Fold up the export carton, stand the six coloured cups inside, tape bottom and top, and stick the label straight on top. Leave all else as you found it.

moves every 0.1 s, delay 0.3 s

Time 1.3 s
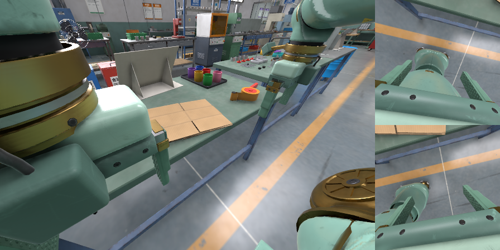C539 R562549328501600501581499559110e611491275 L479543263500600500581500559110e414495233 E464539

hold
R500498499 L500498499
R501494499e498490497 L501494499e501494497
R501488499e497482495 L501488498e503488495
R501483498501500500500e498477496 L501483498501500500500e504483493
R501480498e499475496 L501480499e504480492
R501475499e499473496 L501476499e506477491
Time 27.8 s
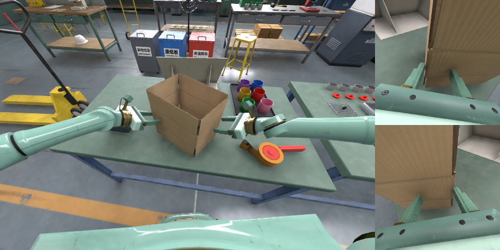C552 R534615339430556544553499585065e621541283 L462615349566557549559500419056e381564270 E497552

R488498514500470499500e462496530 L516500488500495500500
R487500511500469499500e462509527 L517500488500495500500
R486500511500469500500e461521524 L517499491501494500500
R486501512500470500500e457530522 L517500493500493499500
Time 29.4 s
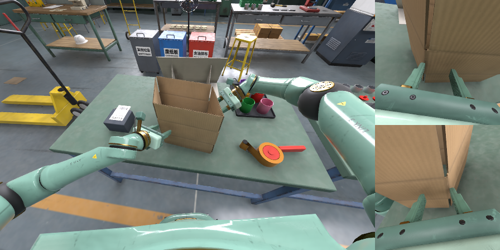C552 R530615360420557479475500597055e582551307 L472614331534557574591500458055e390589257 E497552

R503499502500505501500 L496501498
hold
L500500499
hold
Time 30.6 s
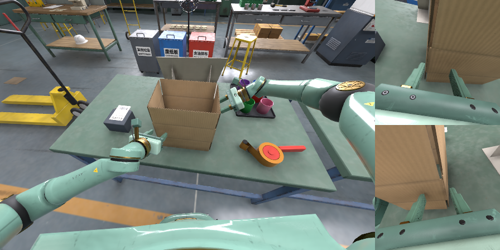C552 R534614364417556497495499600055e592549304 L468614327521557579597500475055e393594252 E497552

R514473487500504499500 L499470496491502497540
R504467477500507500500 L501468501486502495515
R498464472500508500500e537466475 L502466502484503495500
R495464470500508500500e533470472 L502465501483503495500
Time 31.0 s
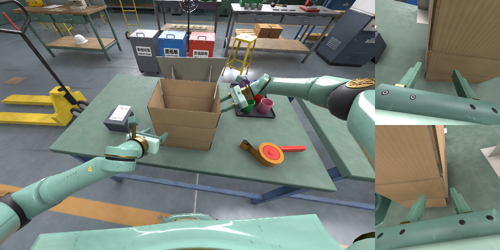C552 R539609363418557498497499600040e600542301 L468607324522560577596498474095e391591255 E497552

R494464470500508500500e531477469 L501465502483503494500
R495465471500508501500e527482470 L502465502483504494500
R497479482e515490482 L502466502483504495500
R499493494499501500500e504497495 L502465502483503495500
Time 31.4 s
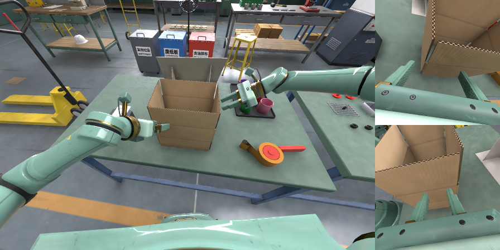C552 R538596353418557507508499600041e612532292 L468595325529573562595485472099e391584265 E497552

R499499500499500500500 L502466502483503494500
L502467504484503494500
L502474510484503495500e509479518
L502481517484503494500
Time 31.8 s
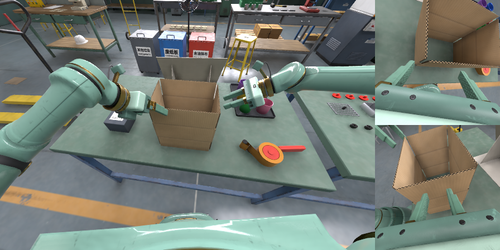C552 R537586345419557514516499599041e620527284 L469578327540584537591468474099e390565279 E497552

L501490525484503494500
L500497530484503494500
L501503530484503494500
L502507529485502495500
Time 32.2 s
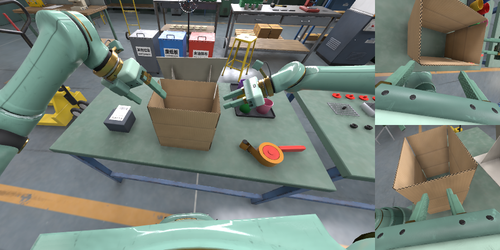C552 R537586345419557513516499599041e619527284 L470568331548586517587456478099e394559285 E497552

L501506518492501497500
hold
R500499499
hold
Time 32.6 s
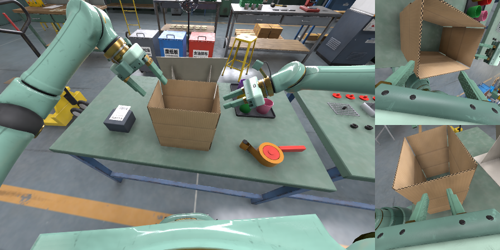C552 R537586345419557513516499599041e619527283 L470569345557582492581443488099e405554294 E497552

hold
hold
R500500499500499500500 L499514497500499500500
R497500500500498500500 L499526495500498500500
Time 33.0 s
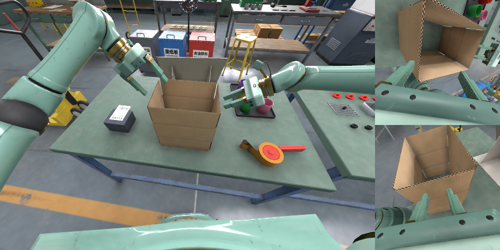C552 R537586345419557513516499599041e620527284 L470569346557582492581443488099e405554294 E497552

R488498502 L505519495
R478497503 L513505496500499501500e508506502
R473502503 L520500497501500506500
R473508503 L522503497501500510500
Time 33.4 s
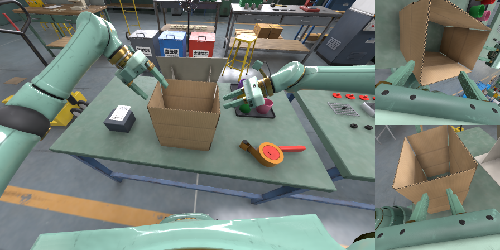C552 R535586345418557512514500599041e618527285 L470576344557582493581443489099e404559292 E497552

R477514503 L525507496501500512500
R480518502 L526510495502500513500
R485521501 L528515496502500514500
R491522500 L527520497502500514500
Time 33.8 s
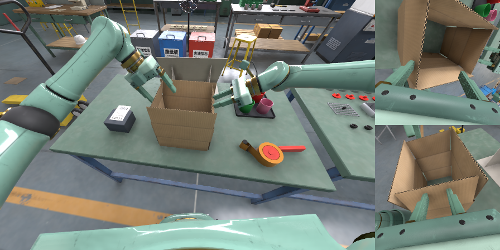C552 R524588347418557512514499599041e612528292 L479578344547588494587452489100e411557296 E497552

R495521500 L525526497502500515500
R498518499 L522529497502500515500
R500513499 L516531498502500514500e529507503
R502509499 L511530498502501512500
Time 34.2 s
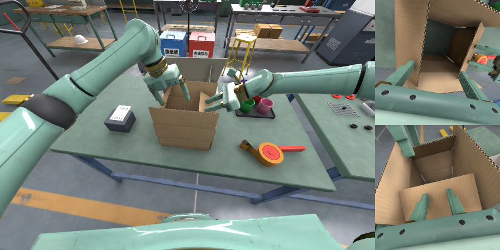C552 R519595347418556512514500599040e608532295 L489584342529595496595470488100e420554300 E497552

L506526498502501510500
R504501499 L503520499502500508500
R520497497500500501500 L501511499
R538493496501500503500 L501504499500500501500
